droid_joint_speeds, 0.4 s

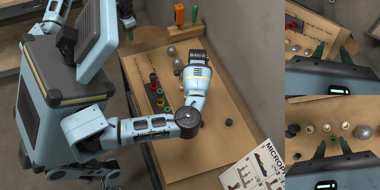R joints 115 27 -89 82 89 -91 60, 572 -146 76, -1 -1 -100, 9 100 -1, 45. L joints 149 46 -105 118 -67 88 -113, 421 198 209, 0 0 -100, 1 100 0, 50. Torso joints 407. Base. Camera 23 -818 1291, 22 52 -83, 88 -48 -6

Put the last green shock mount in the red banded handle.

[-0.04, -0.04, -0.01, -0.13, -0.04, 0.04, -0.08, 0.59, 0.00, 0.00, 0.00, 0.00, 0.00, 0.00, 0.00, 0.55, 0.000, 0.000, 0.000, 0.000]
